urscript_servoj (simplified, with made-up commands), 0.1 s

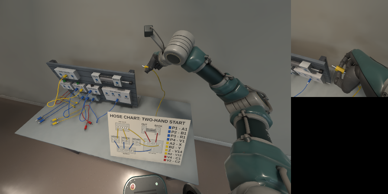R joints 74 43 -51 118 55 -87 93, 559 -51 1179, 18 54 -82, 95 -32 -1, 2, tips 18 34 106, 18 58 107, 7 45 63, -10 43 56, -22 42 51. Torso joints 731. Base. Head -5 48. Camera 132 -11 1451, 67 -6 -74, -9 -100 0
servoj([1.2869, 0.7536, -0.8839, 2.0632, 0.9649, -1.5141, 1.6243])
rq_move(249)
set_thumb([0.018, 0.034, 0.106])
set_index([0.018, 0.058, 0.107])
set_middle([0.007, 0.045, 0.063])
set_ring([-0.010, 0.043, 0.056])
set_little([-0.022, 0.042, 0.051])
set_torso([0.731])
set_base([0.000, 0.000, 0.0000])
set_head([-0.0858, 0.8363])

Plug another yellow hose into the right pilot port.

servoj([1.4026, 0.6345, -0.9062, 2.0445, 0.9093, -1.6946, 1.8091])
rq_move(255)
set_thumb([0.020, 0.045, 0.101])
set_index([0.021, 0.049, 0.102])
set_ring([-0.010, 0.042, 0.056])
set_little([-0.021, 0.041, 0.052])
set_head([-0.0882, 0.8363])
